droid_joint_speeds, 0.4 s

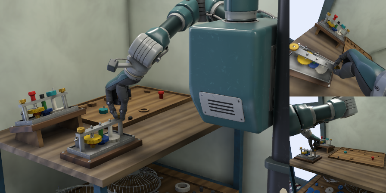R joints 105 30 -110 130 -124 84 -69, 444 -11 94, 0 0 -100, 99 -11 0, 0, tips 13 34 126, 23 51 124, 7 45 70, -10 41 62, -21 40 56. Torso joints 632. Camera -471 955 518, 62 -74 -27, -77 -64 -3

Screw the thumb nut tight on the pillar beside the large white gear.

[0.00, 0.00, 0.00, 0.00, 0.00, 0.00, 0.00, 0.93, -0.030, -0.033, 0.002, 0.013, 0.035, 0.007, 0.000, 0.000, 0.000, 0.000, 0.000, 0.000, 0.000, 0.000, 0.000, 0.000]
